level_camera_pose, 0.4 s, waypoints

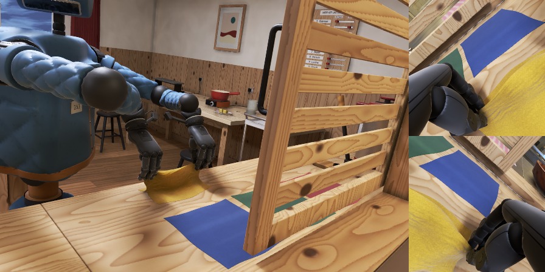R -122 373 890, 0 100 0, 67 0 -74, 0, tips 17 34 123, 24 51 124, 6 46 124, -13 48 121. L 24 373 1021, 0 100 0, -67 0 74, 0, tips 16 -35 124, 24 -50 125, 6 -50 125, -13 -47 121. Camera 439, 3 25 97, 99 -12 0
R470593472500600500567500426000t500500500i500500500m500500500r500500500 L506593505500600500433500574000t500500500i500500500m500500500r500500500

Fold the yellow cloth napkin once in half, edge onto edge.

R469593472t502514496i499491497m500497498 L506593506t502482494i499509496m500506497
